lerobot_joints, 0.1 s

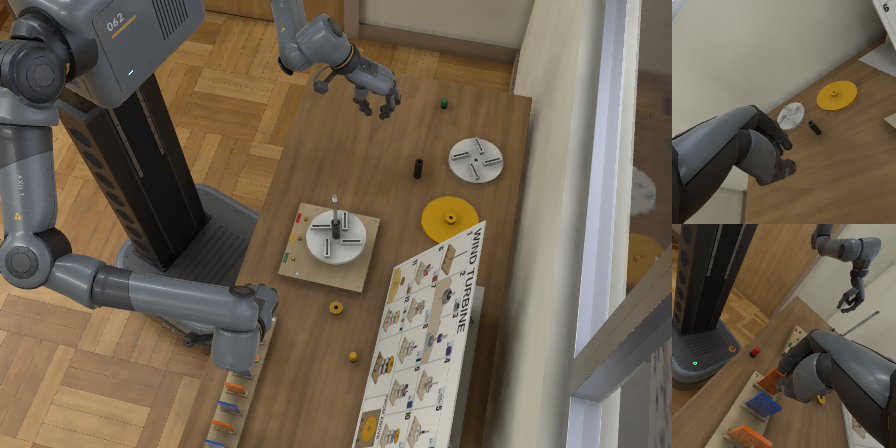R joints 22 47 -30 87 95 -85 -92, 468 -230 68, -4 11 -99, -37 92 12, 0, tips 16 41 123, 24 55 124, 6 54 124, -13 41 58. L joints -9 47 -32 132 -5 -84 75, 434 260 156, 3 2 -100, -88 -47 -3, 14, tips 17 -32 123, 25 -62 124, 6 -63 124, -13 -40 67. Torso joints 756. Base. Camera 904 -566 1337, -29 40 -87, 84 55 -2
{"right_j1.pos": 21.7, "right_j2.pos": 46.7, "right_j3.pos": -30.3, "right_j4.pos": 86.6, "right_j5.pos": 95.2, "right_j6.pos": -85.2, "right_j7.pos": -92.2, "right_grip.pos": 0, "right_thumb_x.pos": 16.2, "right_thumb_y.pos": 40.8, "right_thumb_z.pos": 123.0, "right_index_x.pos": 24.2, "right_index_y.pos": 55.4, "right_index_z.pos": 124.4, "right_middle_x.pos": 5.6, "right_middle_y.pos": 54.3, "right_middle_z.pos": 124.4, "right_ring_x.pos": -13.3, "right_ring_y.pos": 40.9, "right_ring_z.pos": 58.4, "left_j1.pos": -9.5, "left_j2.pos": 47.4, "left_j3.pos": -31.6, "left_j4.pos": 132.5, "left_j5.pos": -4.7, "left_j6.pos": -83.7, "left_j7.pos": 75.3, "left_grip.pos": 15, "left_thumb_x.pos": 16.9, "left_thumb_y.pos": -31.6, "left_thumb_z.pos": 123.4, "left_index_x.pos": 24.9, "left_index_y.pos": -62.2, "left_index_z.pos": 124.3, "left_middle_x.pos": 5.6, "left_middle_y.pos": -62.5, "left_middle_z.pos": 124.2, "left_ring_x.pos": -13.1, "left_ring_y.pos": -40.2, "left_ring_z.pos": 66.9, "t1.pos": 756.3, "forward.pos": 0.0, "left.pos": 0.0, "turn_left.pos": 0.0}

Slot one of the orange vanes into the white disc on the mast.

{"right_j1.pos": 23.8, "right_j2.pos": 46.4, "right_j3.pos": -30.0, "right_j4.pos": 87.7, "right_j5.pos": 95.6, "right_j6.pos": -86.5, "right_j7.pos": -89.4, "right_grip.pos": 0, "right_thumb_x.pos": 21.4, "right_thumb_y.pos": 72.7, "right_thumb_z.pos": 105.8, "right_index_x.pos": 23.3, "right_index_y.pos": 38.8, "right_index_z.pos": 116.7, "right_middle_x.pos": 5.6, "right_middle_y.pos": 38.6, "right_middle_z.pos": 115.7, "right_ring_x.pos": -13.2, "right_ring_y.pos": 41.2, "right_ring_z.pos": 57.5, "left_j1.pos": -9.4, "left_j2.pos": 47.4, "left_j3.pos": -31.6, "left_j4.pos": 132.4, "left_j5.pos": -4.6, "left_j6.pos": -83.6, "left_j7.pos": 75.3, "left_grip.pos": 15, "left_thumb_x.pos": 17.2, "left_thumb_y.pos": -31.0, "left_thumb_z.pos": 123.7, "left_index_x.pos": 24.8, "left_index_y.pos": -62.2, "left_index_z.pos": 125.2, "left_middle_x.pos": 5.6, "left_middle_y.pos": -62.6, "left_middle_z.pos": 124.2, "left_ring_x.pos": -13.1, "left_ring_y.pos": -40.1, "left_ring_z.pos": 67.4, "t1.pos": 756.3, "forward.pos": 0.0, "left.pos": 0.0, "turn_left.pos": 0.0}
